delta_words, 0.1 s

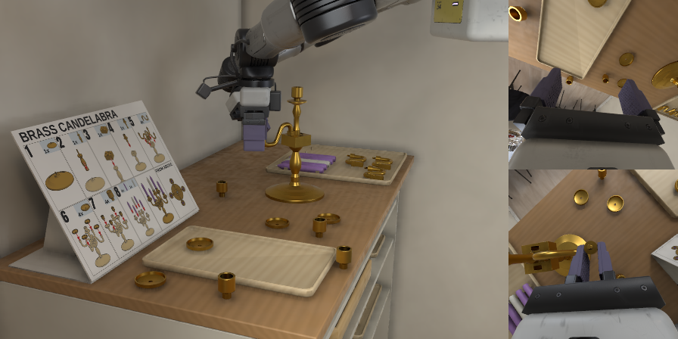R 15 272 1393, 41 73 -55, -80 -1 -60, 17. L 4 229 1072, 0 100 0, 6 0 100, 94. Base. Camera 1321, 0 26 97, 100 -1 0

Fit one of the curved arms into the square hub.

R right 1 down 1 tipaway 0 open 11 L right 0 B500500500
